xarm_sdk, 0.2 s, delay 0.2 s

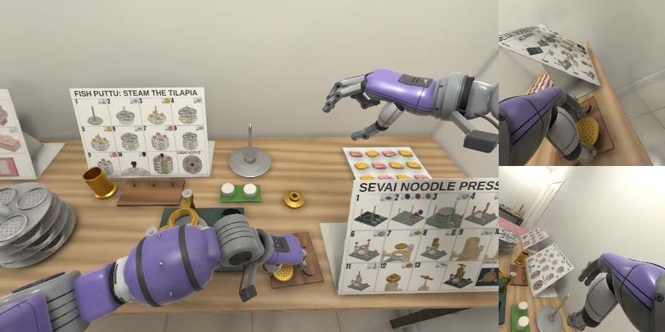R 449 -183 362, 32 38 -87, 56 66 50, 60, tips 15 10 124, 24 85 125, 7 85 125, -10 40 66. L 278 -84 47, 1 -2 -100, -25 97 -2, 49, tips 15 -12 124, 24 -76 125, 6 -76 125, -10 -41 59. Base. Head 0 48. Camera 98 0 621, 67 0 -74, 0 -100 0
right.set_servo_cartesian([449.1, -183.0, 362.3, 149.9, -0.2, 139.7])
right.set_gripper_position(530)
right.move_thumb(15.1, 9.7, 124.4)
right.move_index(23.9, 84.6, 125.5)
right.move_middle(6.5, 84.6, 125.4)
right.move_ring(-10.0, 40.0, 66.0)
left.set_servo_cartesian([278.4, -83.6, 47.2, -178.7, 0.3, -165.5])
left.set_gripper_position(431)
left.move_thumb(15.3, -12.3, 124.5)
left.move_index(24.1, -76.3, 125.4)
left.move_middle(6.2, -75.6, 125.0)
left.move_ring(-9.9, -41.3, 59.4)
base.move(0.0, 0.0, 0.0)
head.move(0.0, 48.0)

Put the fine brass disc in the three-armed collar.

right.set_servo_cartesian([449.1, -183.0, 362.2, 149.9, -0.2, 139.7])
right.set_gripper_position(526)
right.move_index(23.9, 84.8, 125.5)
right.move_ring(-10.0, 40.3, 65.7)
left.set_servo_cartesian([295.3, -36.6, 118.0, -179.1, 0.0, -158.9])
left.set_gripper_position(302)
left.move_thumb(15.1, -19.0, 123.7)
left.move_index(23.6, -72.9, 124.4)
left.move_middle(6.2, -73.2, 124.6)
left.move_ring(-9.9, -41.3, 59.2)
